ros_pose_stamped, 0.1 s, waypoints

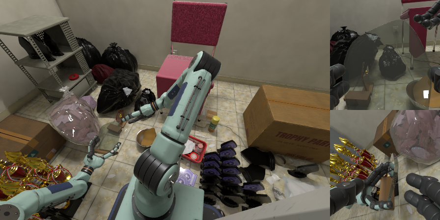R 354 -532 418, 80 47 -36, 2 -64 -77, 66, tips 0 -45 176, 15 43 178, -15 43 178. L 469 -407 300, 2 -99 -11, -100 -2 -2, 131, tips 0 81 177, 15 -74 179, -15 -71 178. Camera -10 -77 1094, 17 -65 -74, -97 -26 0
right_pose: {position: {x: 0.3542, y: -0.5322, z: 0.4178}, orientation: {x: -0.805, y: 0.183, z: -0.411, w: 0.386}}
right_gripper: {position: 0.0656}
right_thumb: {thumb_x: 0.0000, thumb_y: -0.0449, thumb_z: 0.1765}
right_index: {index_x: 0.0152, index_y: 0.0431, index_z: 0.1781}
right_middle: {middle_x: -0.0152, middle_y: 0.0434, middle_z: 0.1782}
left_pose: {position: {x: 0.4692, y: -0.4068, z: 0.2997}, orientation: {x: 0.528, y: -0.526, z: 0.481, w: 0.462}}
left_gripper: {position: 0.1313}
left_thumb: {thumb_x: 0.0000, thumb_y: 0.0810, thumb_z: 0.1770}
left_index: {index_x: 0.0152, index_y: -0.0743, index_z: 0.1790}
left_middle: {middle_x: -0.0152, middle_y: -0.0714, middle_z: 0.1785}

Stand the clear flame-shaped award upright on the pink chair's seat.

right_pose: {position: {x: 0.3538, y: -0.5325, z: 0.4173}, orientation: {x: -0.809, y: 0.181, z: -0.410, w: 0.380}}
right_gripper: {position: 0.0657}
right_thumb: {thumb_x: 0.0000, thumb_y: -0.0438, thumb_z: 0.1764}
right_index: {index_x: 0.0152, index_y: 0.0435, index_z: 0.1781}
right_middle: {middle_x: -0.0152, middle_y: 0.0438, middle_z: 0.1783}
left_pose: {position: {x: 0.4691, y: -0.4070, z: 0.3002}, orientation: {x: 0.530, y: -0.530, z: 0.478, w: 0.458}}
left_gripper: {position: 0.1174}
left_thumb: {thumb_x: 0.0000, thumb_y: 0.0484, thumb_z: 0.1803}
left_index: {index_x: 0.0152, index_y: -0.0503, index_z: 0.1816}
left_middle: {middle_x: -0.0152, middle_y: -0.0451, middle_z: 0.1799}
